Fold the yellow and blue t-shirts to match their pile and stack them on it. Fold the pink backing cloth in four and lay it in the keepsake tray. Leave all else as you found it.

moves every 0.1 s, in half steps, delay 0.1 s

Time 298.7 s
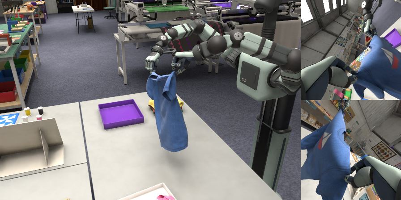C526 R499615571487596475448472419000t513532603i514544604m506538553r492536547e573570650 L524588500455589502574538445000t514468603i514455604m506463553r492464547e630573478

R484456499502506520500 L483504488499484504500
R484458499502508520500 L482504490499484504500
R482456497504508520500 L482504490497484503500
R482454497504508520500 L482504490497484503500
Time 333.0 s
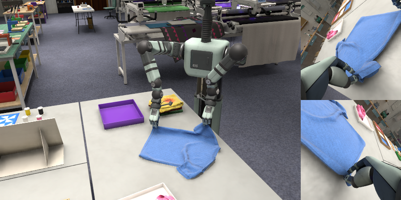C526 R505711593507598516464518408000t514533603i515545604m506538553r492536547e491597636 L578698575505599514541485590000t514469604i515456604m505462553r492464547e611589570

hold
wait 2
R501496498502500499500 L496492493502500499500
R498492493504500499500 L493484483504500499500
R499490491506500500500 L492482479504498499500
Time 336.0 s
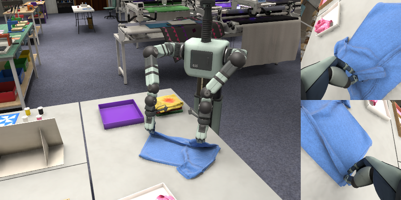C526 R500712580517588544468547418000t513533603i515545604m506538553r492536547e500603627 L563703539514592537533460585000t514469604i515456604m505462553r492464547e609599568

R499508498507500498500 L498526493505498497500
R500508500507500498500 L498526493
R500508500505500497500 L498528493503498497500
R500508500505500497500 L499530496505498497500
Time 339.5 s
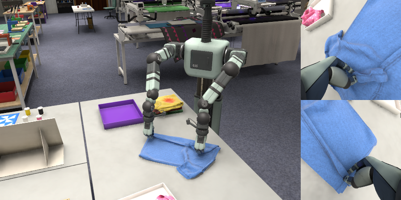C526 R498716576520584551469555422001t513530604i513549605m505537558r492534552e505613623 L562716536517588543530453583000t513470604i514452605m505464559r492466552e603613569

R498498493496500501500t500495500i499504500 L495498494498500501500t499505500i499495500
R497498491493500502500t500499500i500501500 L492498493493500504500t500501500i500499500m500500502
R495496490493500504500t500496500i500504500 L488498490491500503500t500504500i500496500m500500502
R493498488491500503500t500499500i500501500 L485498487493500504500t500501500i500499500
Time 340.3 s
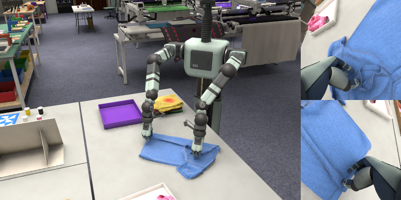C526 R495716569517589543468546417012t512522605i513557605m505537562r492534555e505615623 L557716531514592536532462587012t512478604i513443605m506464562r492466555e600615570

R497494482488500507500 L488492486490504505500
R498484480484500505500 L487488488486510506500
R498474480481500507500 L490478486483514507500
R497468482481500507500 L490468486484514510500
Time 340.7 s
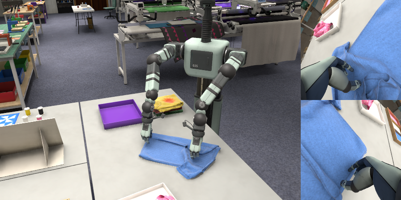C526 R494715564514593534466537413018t513518605i513560605m505537562r492534555e505614623 L554715526511596527537471588017t512482604i513439605m506464562r492466555e599615570

R497458482481500507500 L490460486485514508500
R500452481483500507500 L490454486485514508500
R500450479483500507500e491474508 L491450487485514508500e518472495
R500452479483500507500 L494452486485512508500e518474495
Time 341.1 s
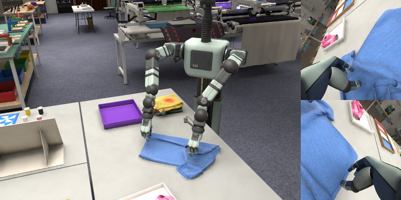C526 R493707559509597521465523409018t513518605i513560605m505537562r492534555e503607625 L551707522507599515548484586018t512482604i513439605m506464562r492466555e602608569

R500468487488500505500 L494468492e509490497
L498488499498502501500
R501498502
L501500502
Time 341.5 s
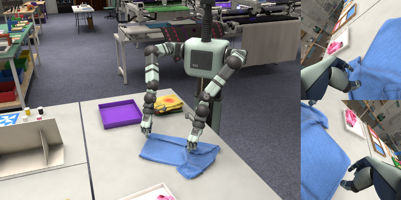C526 R493700556505599513464514408018t513518605i513560605m505537562r492534555e501602626 L549700520504600507553492584018t512482604i513439605m506464562r492466555e605604568

L503498505t500498500i499502500
L508498523503496497500t501496499i500504499
L514498542507492496500t501492499i501508499m500500498r500500498
L516498551510492495500t500498500i500503500m499500500r500500501
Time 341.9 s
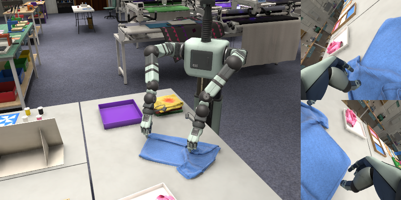C526 R493701556505599513464514408018t513518605i513560605m505537562r492534555e501602626 L550700522505600508552490585015t513480604i513441605m506464562r492466555e605604568

L516498549510492495500i500501500m500500501r500500501
L515502546510490495500t500495499i500505499m500500499r500500499
L514502544510490495500t500499500i500502500m500500501r499500500
L514504544511492493500t500497501i500503501r500500501
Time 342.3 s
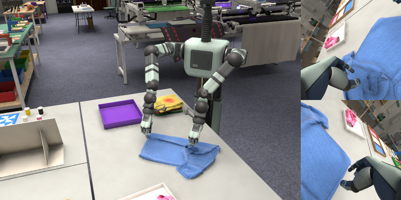C526 R493700556505599513464514408018t513518605i513560605m505537562r492534555e501602626 L553700532508598516546482587009t513477604i513445605m505464562r492466555e606600569

L514504542510492495500t500501500i500499500r500500501
L514508542509494497500t500494499i500506498m500499499r500500499
L516512543507496496500t500499500i500502500m500499500r500500499
L516518543507496496500i500499500
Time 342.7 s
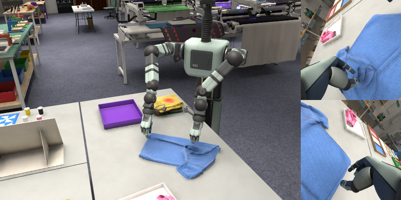C526 R493700556505599513464514408018t513518605i513560605m505537562r492534555e501602626 L556702542510597524540474588005t513474604i513448604m505464562r492466555e606598569

L514524542507496496500t500497499i500503499m500500499r500500499
L511526533507496496500t500499501i500501501m500500501r500500501
L508526523507498498500t500499500i500500501m500501500r500500501
L505524512t500494499i501505499m500500499r500500499
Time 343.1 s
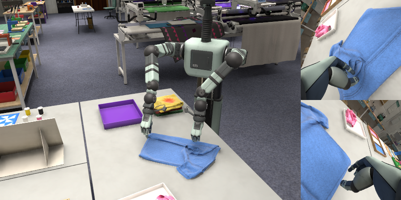C526 R493700556505599513464514408018t513518605i513560605m505537562r492534555e501602626 L559707550512595530536468588002t513471604i513451604m505463562r492466554e606600569

L501522502504500499500t500499500i500501500m500500501r500500501
L499522498i500499500m500500501
L498522493502500499500i499497501m500500501r500500501
L499518491502500499500
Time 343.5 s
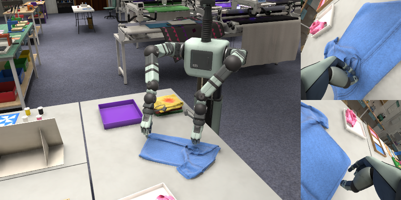C526 R493700556505599513464514408018t513518605i513560605m505537562r492534555e501602626 L559712551513594533536465586000t513470604i514452605m505463563r492466556e604604568

L499512491502500499500t500501500
L497506491
L495502490
L494500486
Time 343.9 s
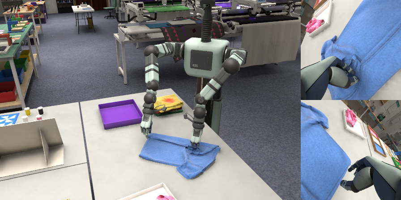C526 R493701556505599513464514408018t513518605i513560605m505537562r492534555e501602626 L558716549514593535535463586001t513471604i513450605m505463563r492466556e603608569

L493500483
L493500483
L491498483
L489500480
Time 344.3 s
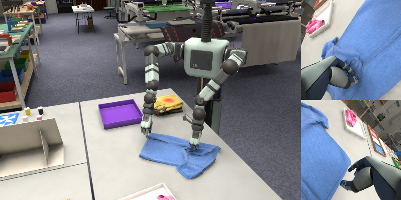C526 R493700556505599513464514408018t513518605i513560605m505537562r492534555e501602626 L557716545514593535535463586001t513471604i513450605m505463563r492466556e602610569

L490500478
L491500481
L493500481
L493498481
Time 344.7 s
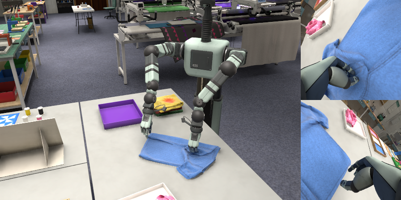C526 R493700556505599513464514408018t513518605i513560605m505537562r492534555e501602626 L554716540514593535535463586001t513471604i513450605m505463563r492466556e599612570

L493498483
L493498483
L495498482
L495498482
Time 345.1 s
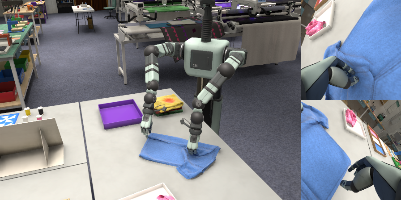C526 R493700556505599513464514408018t513518605i513560605m505537562r492534555e501602626 L552716535514593535535463586001t513471604i513450605m505463563r492466556e598615571

L495500482
L493500481
L493496481t500502500i500498500
L495492482493506504500t500503500i500497500
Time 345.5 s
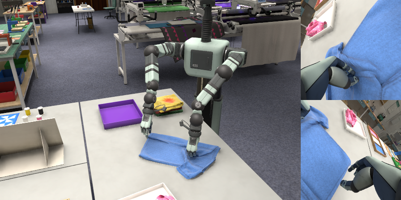C526 R493700556505599513464514408018t513518605i513560605m505537562r492534555e501602626 L551716531514593535535463586001t513471604i513450605m505463563r492466556e595619572

L496486480485514508500t500502500i500498500
L496476478483516509500t500504500i500496500
L494466477482516511500t500502500i500498500
L492458477482518511500t500505500i499495500
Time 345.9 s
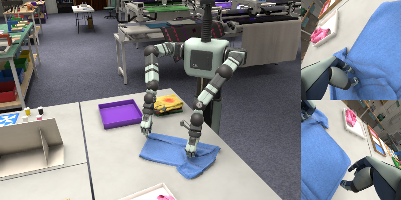C526 R493701556505599513464514408018t513518605i513560605m505537562r492534555e501602626 L549714525512596526544472585006t513474604i513448605m505463563r492466556e597617572

L493456475484518510500t500502500i499498500
L494452473484516510500t500504500i499495500
L493452475484516510500t500505500i500495500
L498468487490510505500
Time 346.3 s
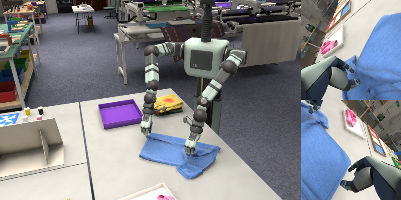C526 R493700556505599513464514408018t513518605i513560605m505537562r492534555e501602626 L547705519507599512556486581011t512478604i512444605m505463563r492466556e601610569

hold
hold
hold
B501500500
B507500500
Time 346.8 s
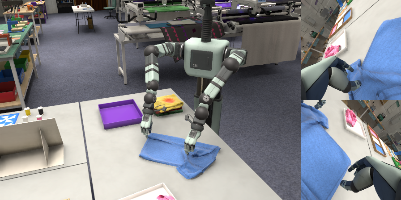C526 R493700556505599513464514408018t513518605i513560605m505537562r492534555e501602626 L546701517505600507560491579018t512482604i513439605m505463563r492466556e602607569

B517500500
B527500500
L495504494500500500500 B532500500
B530500500
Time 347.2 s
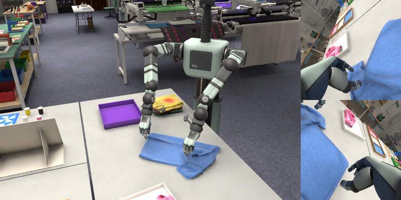C526 R490700551505599513464514408018t513518605i513560605m505537562r492534555e498603620 L544700512505600507560492579018t512482604i513439605m505463563r492466556e599608563

B522500500
B510500500
L509488513
hold
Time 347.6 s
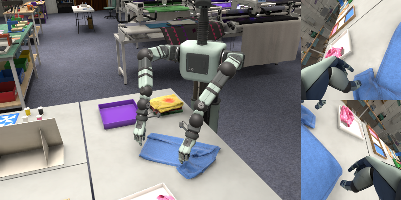C526 R484701540506599513464515408018t513518605i513560605m505537562r492534555e493602612 L538702501505600507560491579018t512482604i513439605m505463563r492466556e595606555

hold
hold
hold
hold
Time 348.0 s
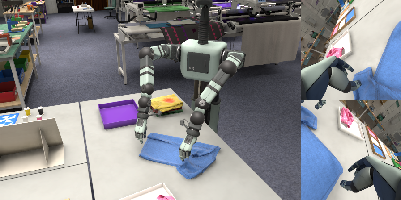C526 R485700542505599513464514408018t513518605i513560605m505537562r492534555e494602612 L539700503505600507560492579018t512482604i513439605m505463563r492466556e595607555

hold
hold
R502504492495500503500 L511502493497512503500
R503514478491502503500 L517510480496524505500
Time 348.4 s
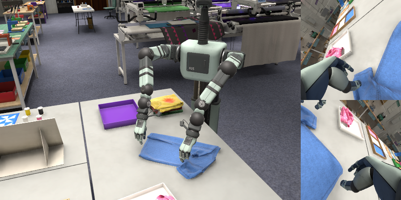C526 R485700542505599513464514408018t513518605i513560605m505537562r492534555e494602612 L539701503505600507560492579018t512482604i513439605m505463563r492466556e595607555

R504520472488502505500 L518516474496530505500
R506520475488502505500 L515516477494530506500
R503520482488502505500 L513516485494528506500
R501520490490502505500 L511516491494526505500
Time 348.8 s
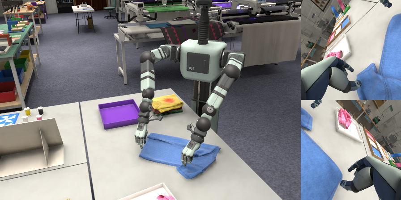C526 R486705536502600505463506407018t513518605i513560605m505537562r492534555e496608610 L542704497502600503575497566018t512482604i513439605m505463563r492466556e599612553

R499520496493500502500 L506518495497518503500
R499522496 L501520498
R497522495 L499520498
R499522498 L494520498
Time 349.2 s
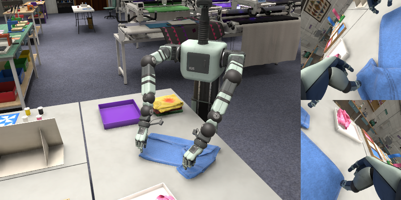C526 R486709533501600500462500407018t513518605i513560605m505537562r492534555e497613609 L543708495500600500583500555018t512482604i513439605m505463563r492466556e601618552

R499524502 L492524500
R499522502 L491522501
R499512502 L495512503
R501502502
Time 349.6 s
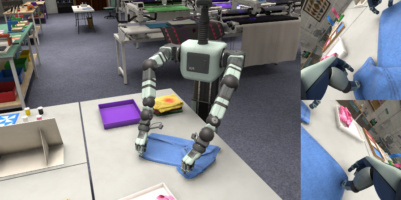C526 R485715532501600500462501407018t513518605i513560605m505537562r492534555e498619609 L541714494500600500583500555018t512482604i513439605m505463563r492466556e599626554

hold
hold
hold
hold
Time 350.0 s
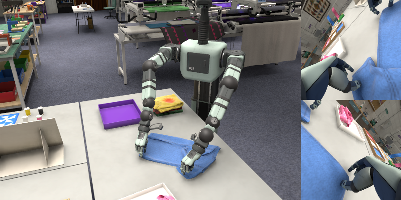C526 R485715532501600500462500407018t513518605i513560605m505537562r492534555e498619609 L541714494500600500583500555018t512482604i513439605m505463563r492466556e598627554

hold
L503496505
hold
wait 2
R500500500 L499500502
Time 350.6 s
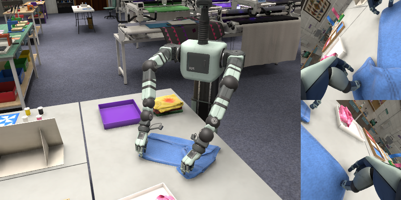C526 R485715532501600500462500407018t513518605i513560605m505537562r492534555e498619609 L541714494500600500583500555018t512482604i513439605m505463563r492466556e599626554

R499504498 L496504501
R501506498 L495506503
R500506500 L499506502
R499508504 L501506502
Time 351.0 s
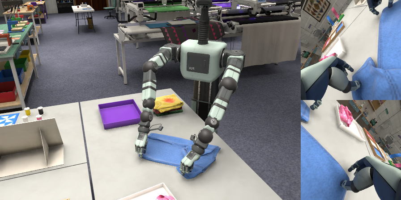C526 R485716531501600500462500407018t513518605i513560605m505537562r492534555e499621608 L540715494500600500583500555018t512482604i513439605m505463563r492466556e598629555

R501508504 L503506503
R501506502 L503508505
R501506502 L501506504
R501504504
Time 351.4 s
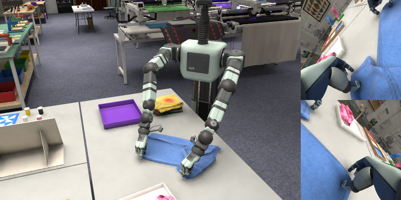C526 R485718531501600500462500407018t513518605i513560605m505537562r492534555e500623608 L540718493500600500583500555018t512482604i513439605m505463563r492466556e597632556

L503498505
hold
hold
R501500504t500502500i499499500 L505498506t500499500i500502500
R502500507t500504500i500497500 L506498508t500497500i500503500
